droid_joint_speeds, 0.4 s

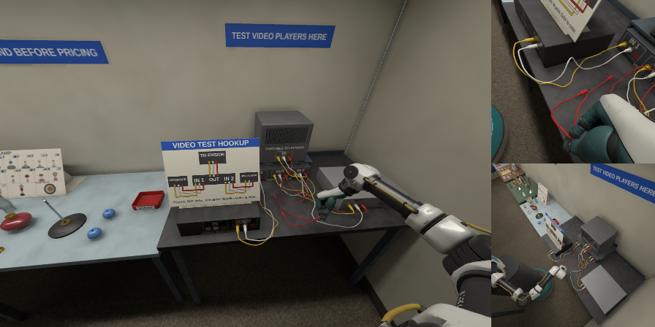R joints 2 74 90 99 -76 -19, 374 -494 140, -34 21 -92, 88 40 -24, 0, tips 15 44 125, 17 50 125, 7 45 63, -10 43 56, -22 42 51. Torso joints 367. Base. Head -21 32. Camera 86 -39 688, 77 -31 -56, -37 -93 1

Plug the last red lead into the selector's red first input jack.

[-0.10, -0.03, -0.14, -0.02, 0.06, -0.02, 1.00, 0.000, 0.000, 0.000, 0.000, 0.000, 0.000, 0.000, 0.000, 0.000, 0.000, 0.000, 0.000, 0.000, 0.000, 0.000, 0.000, 0.000, 0.000, 0.000, 0.00, 0.00]
